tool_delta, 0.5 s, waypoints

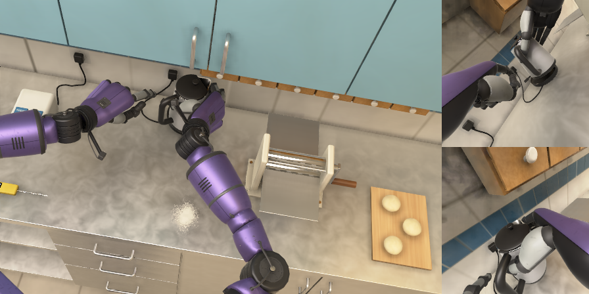R 38 1473 1122, -45 54 71, 85 1 53, 116, tips 23 10 217, 36 148 219, 6 155 219, -23 160 213, -48 154 192. L -183 1546 1074, 18 88 43, -61 45 -65, 0, tips 57 -137 165, 50 -192 212, 9 -71 112, -17 -66 103, -38 -65 96. Camera 2565, 9 85 52, 99 -11 0

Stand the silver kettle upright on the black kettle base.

R510517521495501502485t505534498i500483499m501488499r500496500l499501500 L484484533506497500500t500500500i500499499m500500500r500500501l500499501
